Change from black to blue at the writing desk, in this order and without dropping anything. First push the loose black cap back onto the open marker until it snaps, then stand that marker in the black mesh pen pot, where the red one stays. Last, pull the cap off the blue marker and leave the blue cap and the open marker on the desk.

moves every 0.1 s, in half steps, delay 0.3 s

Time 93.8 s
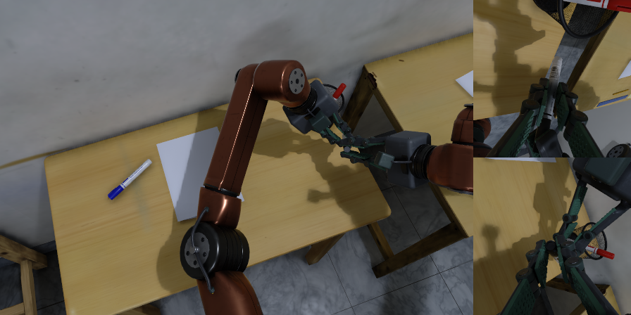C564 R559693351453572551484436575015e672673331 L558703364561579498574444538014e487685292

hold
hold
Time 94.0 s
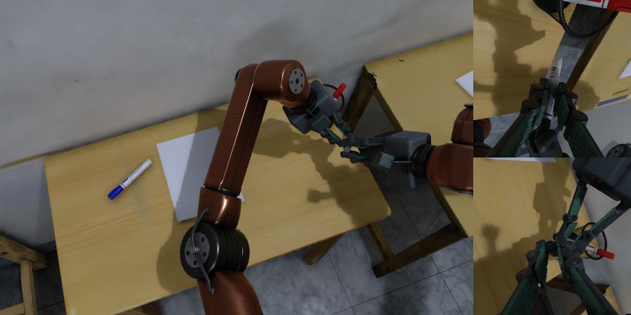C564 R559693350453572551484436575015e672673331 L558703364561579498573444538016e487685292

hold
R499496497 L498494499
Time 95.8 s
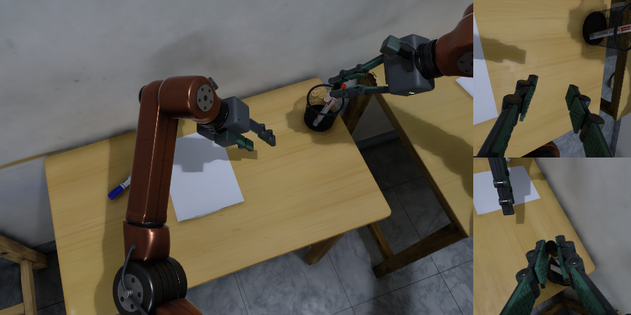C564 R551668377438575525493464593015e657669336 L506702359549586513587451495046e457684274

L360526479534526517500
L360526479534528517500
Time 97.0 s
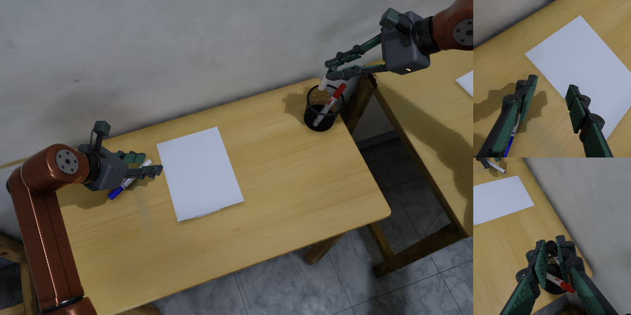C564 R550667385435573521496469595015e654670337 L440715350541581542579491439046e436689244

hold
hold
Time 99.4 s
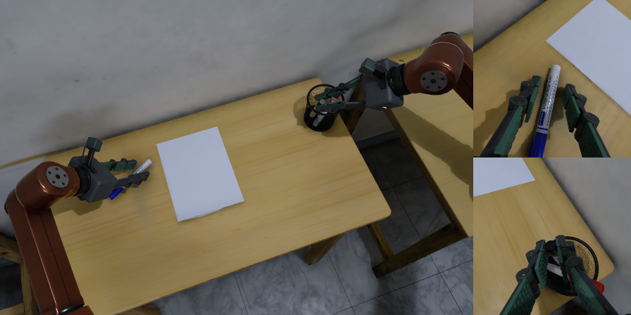C564 R550699385435573521496469595015e661688333 L432726351540579546575500434036e436694242

hold
hold
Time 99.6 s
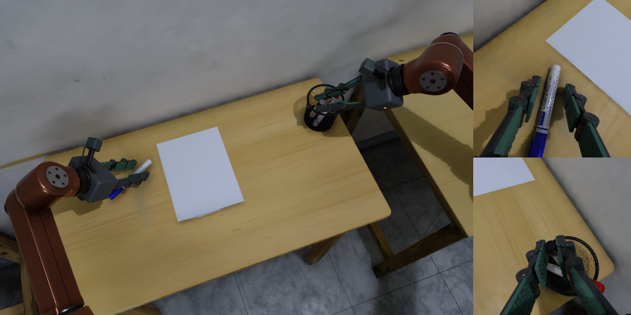C564 R550699385435573521495469595015e661689333 L432726351540579546575500434036e436694242

R501500498
hold
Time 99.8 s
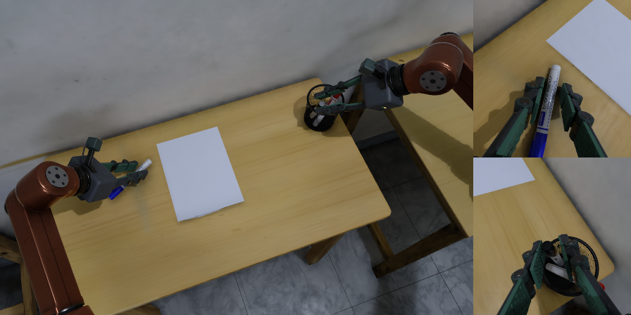C564 R550699385435573521495469595028e661689333 L432726351540579546575500434022e436694242

hold
hold
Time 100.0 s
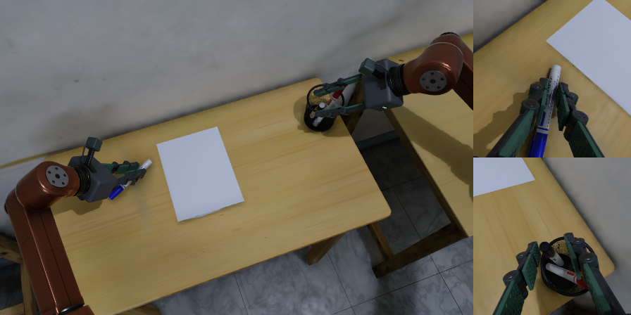C564 R550699385435573521495469595040e661689333 L432726351540579546575500434015e436694242

hold
R505470499 L503470499
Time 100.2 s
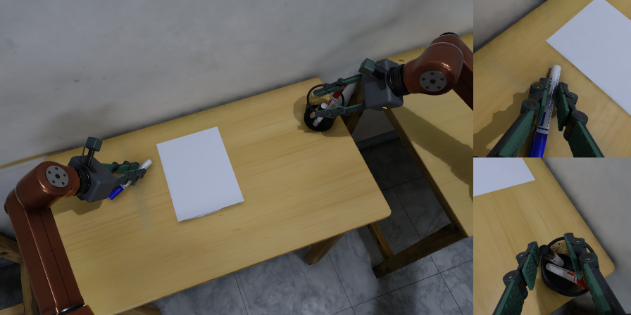C564 R550699385435573521495469595040e661689333 L432726351540579546575500434014e436694242

R510442494500502500506 L511440502499496497500
R509416489496506502500 L534420513496488491500
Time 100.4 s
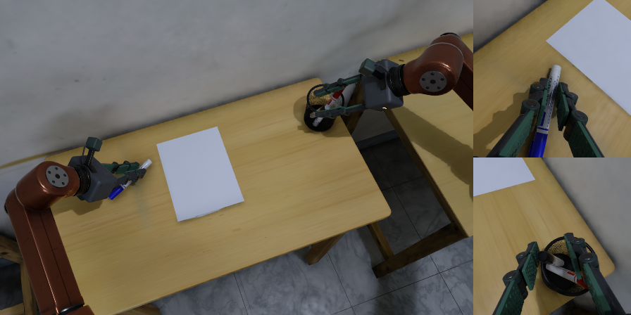C564 R550699385435573521495469595040e661689333 L432726351540579546575500434014e436694242

R504412481492514507500 L561420522491478483500
R487438474485524510500 L587438534485470478500e512496528
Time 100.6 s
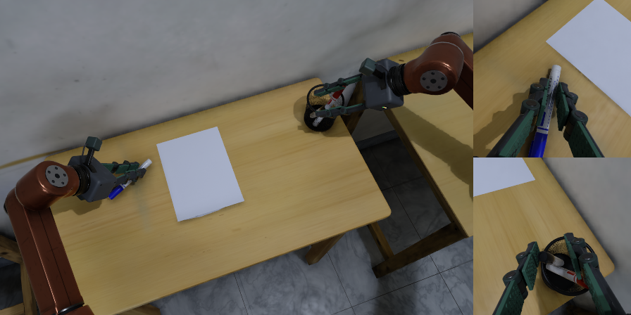C564 R550698385435573521495469595040e661688333 L432725352540579546575500434014e436694242

R471466470480534514500 L600454539484466472500
R461488464479540516500 L605462542483462469500
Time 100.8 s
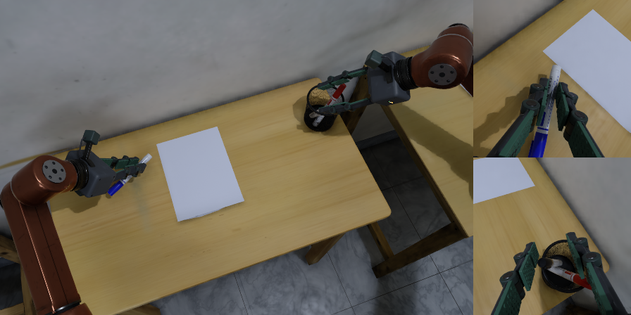C564 R551691384435573521497470595046e661685334 L435718352540579547578498437014e436691243

R456496463478542518500 L607466543483462469500
R455496462477542519500 L610468542483462469500
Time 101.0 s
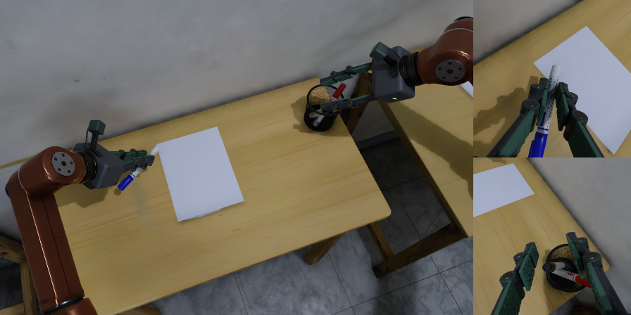C564 R550686383434572523505474596046e661682334 L442713355541578547582490444014e436690244

R455498462476542518500 L610470542485462470500
R455500462476542518500 L610470542485460470500
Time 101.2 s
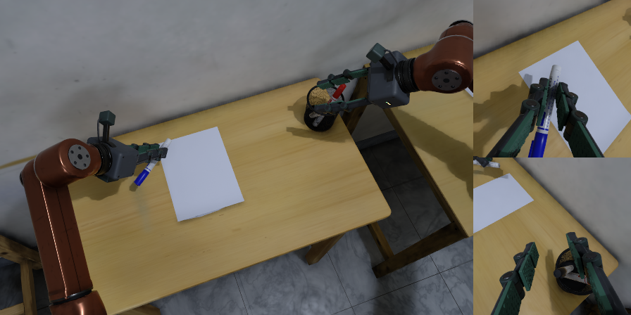C564 R546685380434570526517480597046e660682334 L450710358543577548586481454014e438691247

R455498462476544518500e466510506 L608468541485460470500
R455500462477544519500 L608468541483460469500
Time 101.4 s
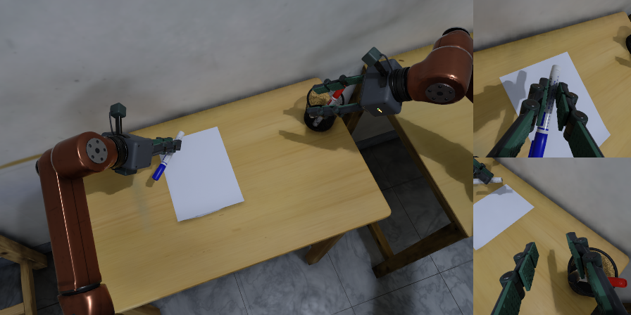C564 R543685377434569530529487595046e659683335 L459708362544576548589472464014e439691250

R456500463477544519500 L608468541483462469500
R455500462477542517500 L604470539485464470500e534504545
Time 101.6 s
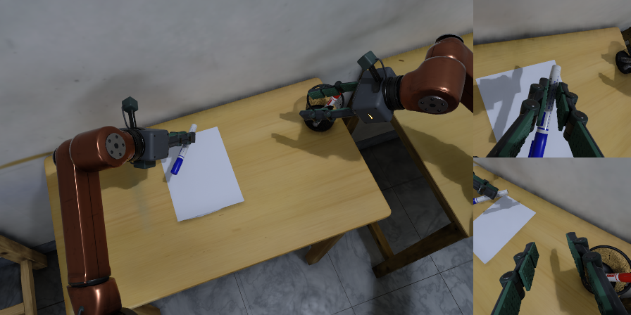C564 R539685374434568533540495591046e657683335 L467706365544574550590463475014e441692252

R455500462477542517500 L596474537485466473500e533504542
R455498462477542517500 L582476531488470477500e529504538
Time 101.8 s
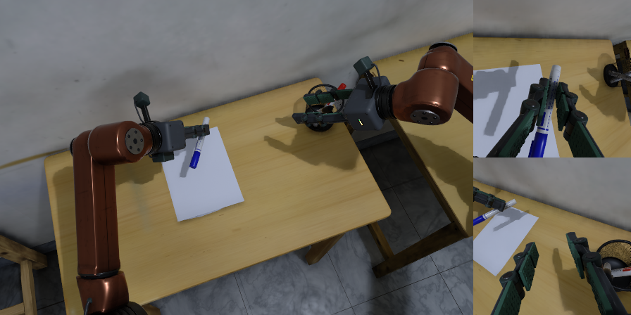C564 R535685371435566537551503586046e654684336 L476703369545573552588455487014e443692255

R455498462477544519500 L560482523491476483500
R456500463477544519500 L538488515494486490500
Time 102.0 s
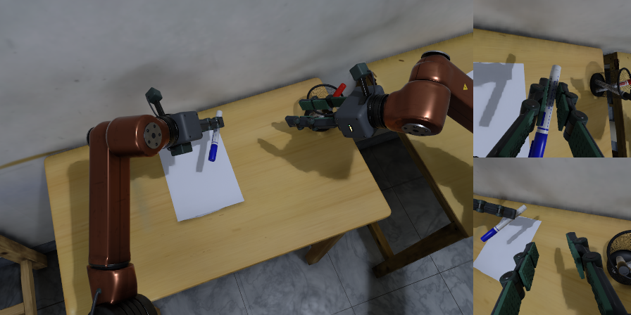C564 R532685368436566540561511579046e651684336 L484701372545572553585448498014e445692259

R455500462477544519500
R456500461477544517500
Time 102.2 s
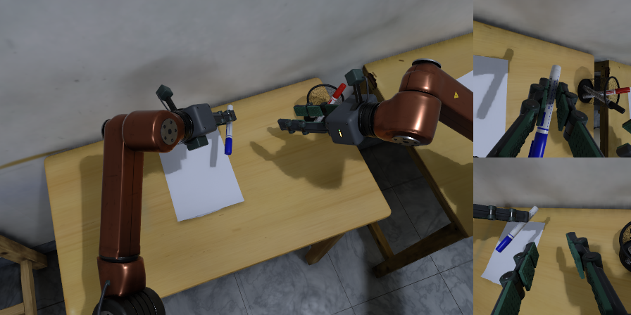C564 R528685365438565543569519570046e646684337 L491699374545571554581443507014e448692262

R455500462477544517500
R455498462477542517500
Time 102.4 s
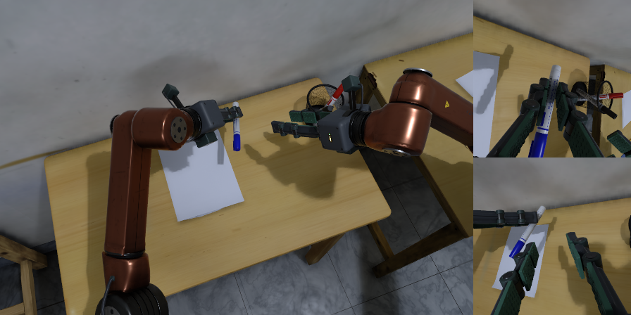C564 R525685363440565547575527560046e642685338 L494698376545571555580440512014e449692264

R455498462476542518500
R457498462477542519500
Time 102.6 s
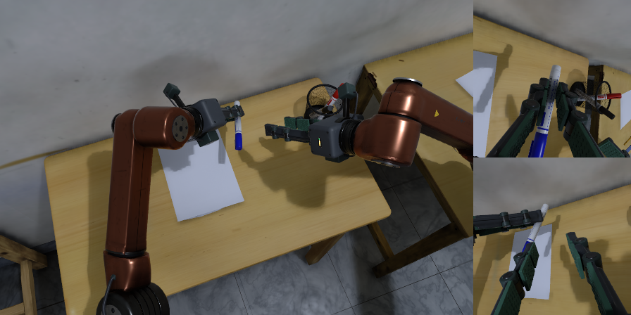C564 R521686360443565549581534548046e636685338 L494698376545571554579440512014e450692264

R457500462478544518500
R457502462478542518500e423484490
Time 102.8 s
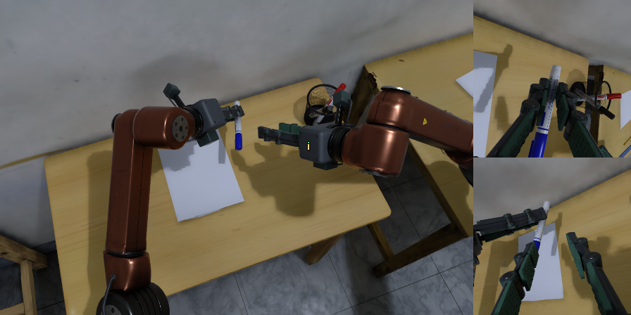C564 R517686357445566552584541536046e629685338 L494698376545571554579440512014e450692264

R459502467479540516500e435470493
R463510481484530512500e456462496
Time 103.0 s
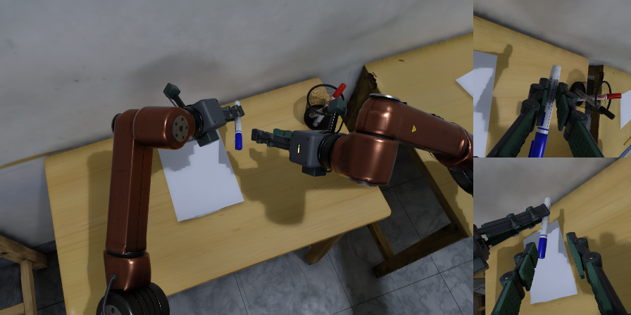C564 R514686354448566554585548523046e623685338 L494698376545571554579440512014e450692264

R467516497489520507500e475464499
R479516504e490476501
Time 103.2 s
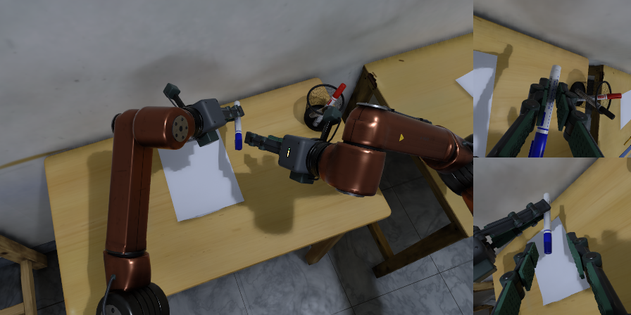C564 R510686351451567556584553510046e617684337 L494698376545571554579440512014e450692264

R490512506496504502500e499488502
hold
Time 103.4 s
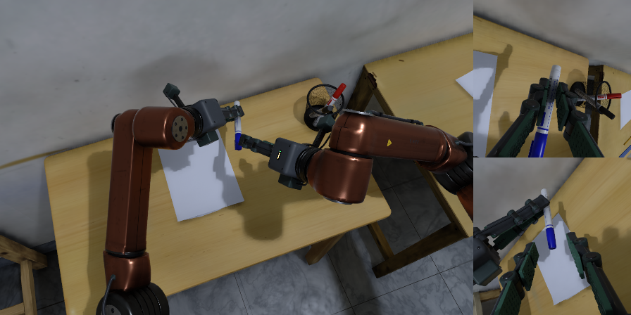C564 R507686349454568557583556500046e612681336 L494698376545571555579440512014e450692264

R500500500
hold
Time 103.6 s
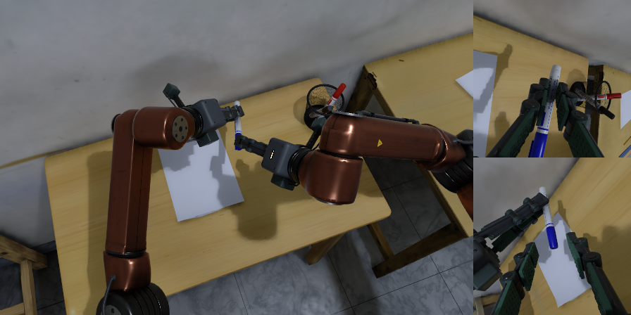C564 R505688350455569557583556497046e611679336 L494698376545571555579440512014e450692264

hold
R492510509500500500488
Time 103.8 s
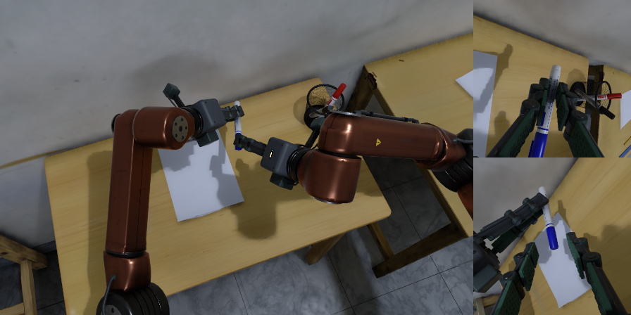C564 R505688350455569557582557497046e611678336 L494698376545571555579440512014e450692264

R485520519
R479530525
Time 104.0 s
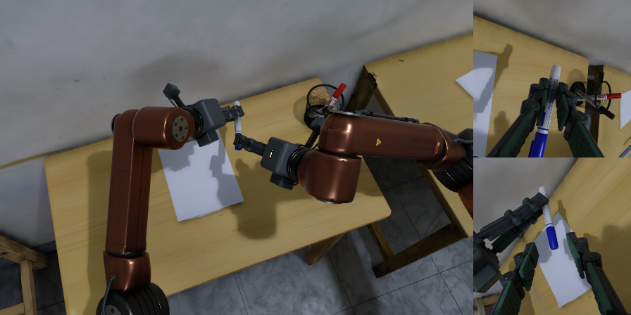C564 R505688350455569557582557497046e611678336 L494698376545571555579440512014e450692264

R478532526
R483526522502502501500
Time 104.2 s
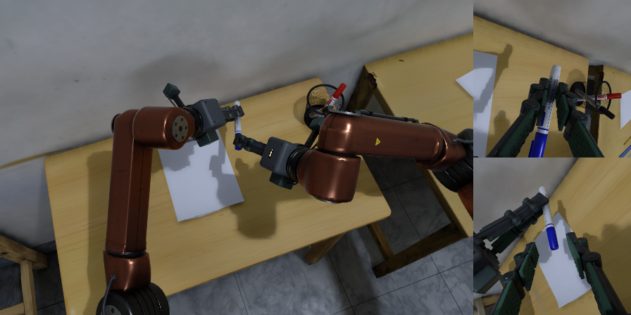C564 R505689351455569557582557497044e611678336 L494698376545571555579440512014e450692264

R487520518 L501498498
R491512511
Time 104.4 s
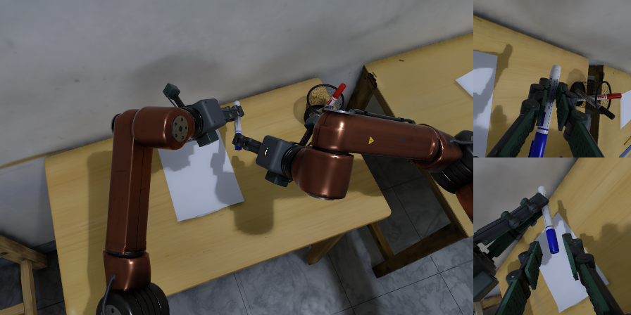C564 R503692353455569556582556496034e610680336 L494698376545571555579440512014e450692264

hold
R499502502
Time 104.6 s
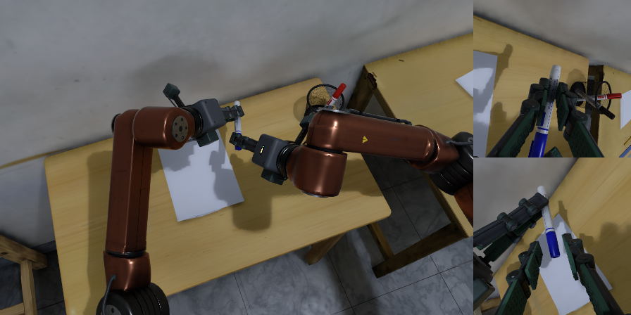C564 R501694355455569557582557496034e610681336 L494698376545571555579440512014e450692264

R500500500500500500466
hold
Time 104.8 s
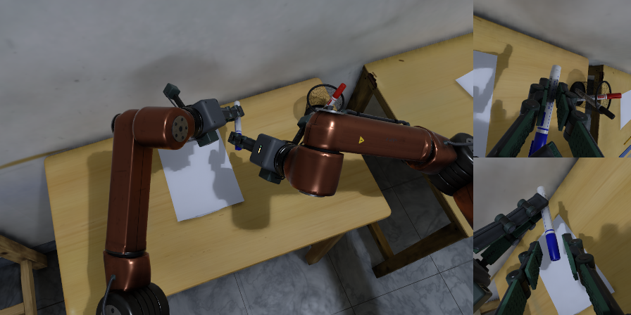C564 R500695356455569557582557496034e609681336 L494698376545571555579440512014e450692264

hold
R501498498
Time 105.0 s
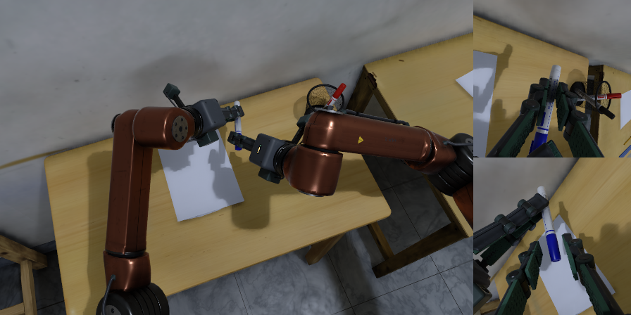C564 R500695356455569557582557496034e609681336 L494698376545571555579440512014e450692264

hold
hold
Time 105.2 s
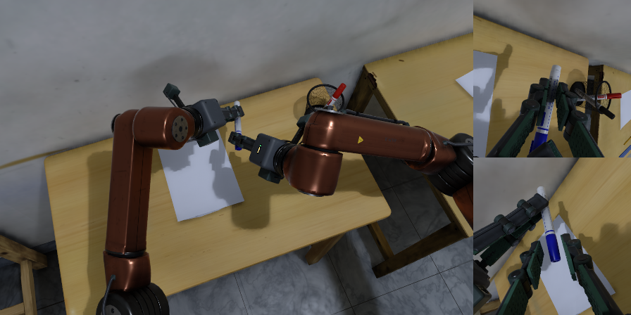C564 R500695356455569557582557496027e609682336 L494698376545571555579440512014e450692264

hold
hold
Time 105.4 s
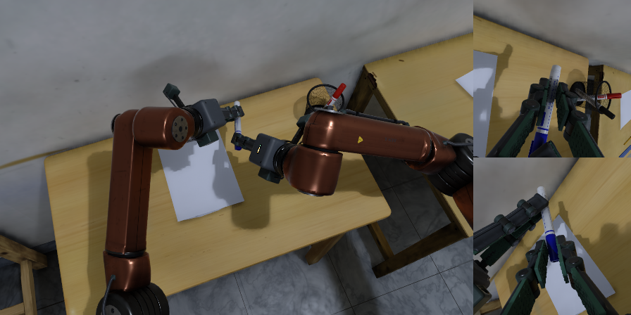C564 R500695356455569557582557496015e609682336 L494698376545571554579440512014e450692264

hold
hold
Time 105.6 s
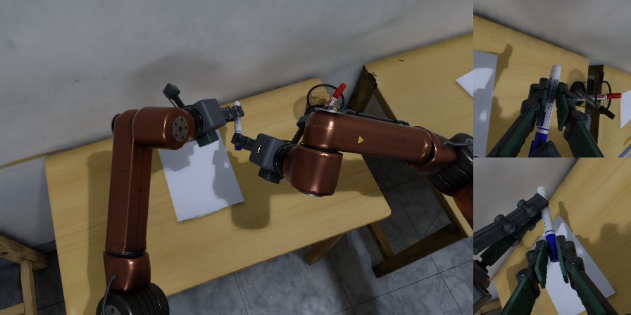C564 R500695356455569557582557496015e609682336 L494698376545571554579440512014e450692264

R501498494 L500500504
R503498488 L500500512
R502496480 L499502518
R502496473 L498502524
R503494471 L501504526
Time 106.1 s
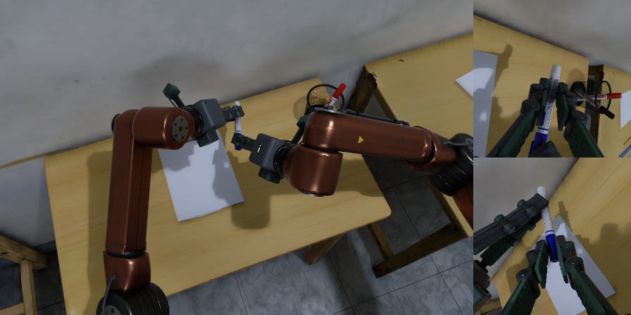C564 R500695356455569557582557496015e609682336 L494698376545571554579440512014e450692264

R502496473 L501502526
R501496478
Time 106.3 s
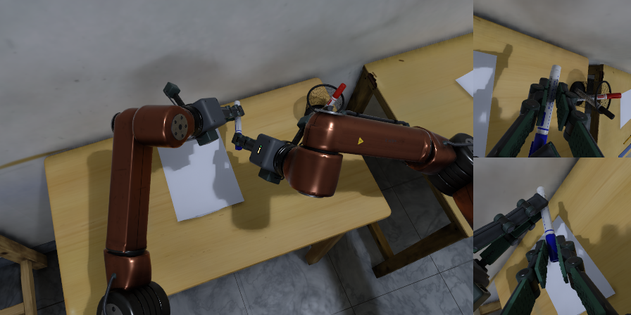C564 R500695355455569558582557496015e609682336 L494698377545571554579440512014e450692265

hold
hold
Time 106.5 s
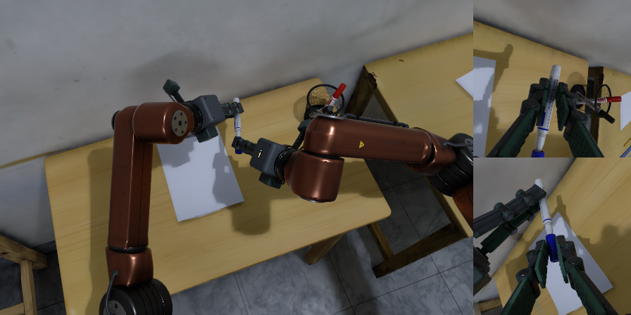C564 R501695353455569557582557496015e609681335 L494699379545571554579440512014e451691267

L500498500
hold
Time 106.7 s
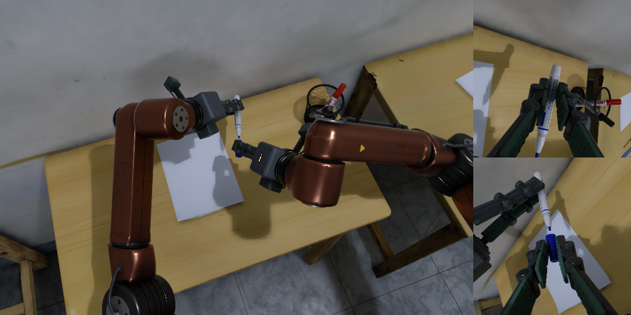C564 R501695351455569557582557496015e608681335 L494699381545571554579440512014e453691268

hold
L477506491503506506500
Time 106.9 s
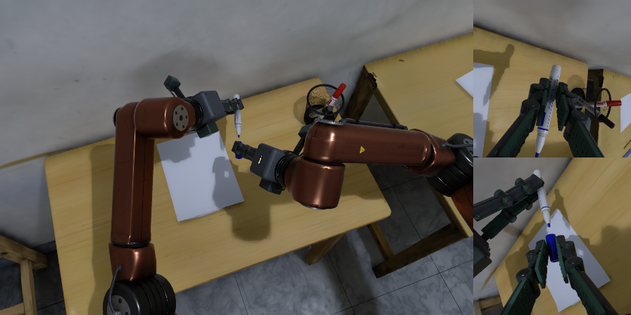C564 R501694350455569557582557496015e608681335 L494699381545571555579440512014e453691268

R501500503501498498500 L453514482506514513500
R503512515503494490500 L421524469511524520500
R504526533507490483500 L403530460516532525500
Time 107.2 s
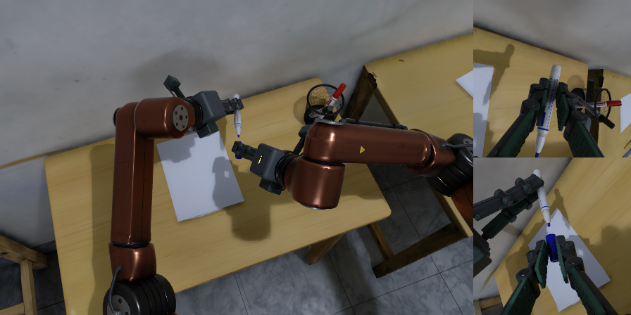C564 R501694350455569557582557496015e608681335 L494699381545571555579440512014e453691268

R507542552511486472500 L391536456516536528500
R508552567515482465500 L386536453517538531500
